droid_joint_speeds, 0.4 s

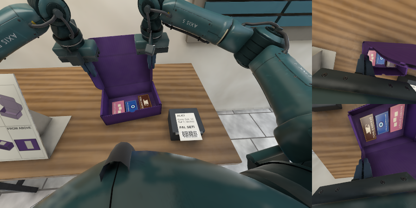R joints 93 27 -76 89 -100 100 63, 533 -109 977, 23 -1 -97, 6 100 1, 2. L joints 91 30 -73 90 -100 100 48, 534 124 976, 22 -2 -97, -17 -99 -1, 2. Torso joints 304. Base. Head -14 49. Camera 105 -19 1229, 64 -16 -75, -25 -97 0

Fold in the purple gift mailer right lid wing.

[-0.02, 0.06, -0.01, 0.20, -0.10, -0.05, 0.20, 1.00, -0.01, -0.02, -0.02, 0.18, -0.15, 0.02, 0.75, 1.00, 0.000, 0.000, 0.000, 0.000, 0.00, 0.00]
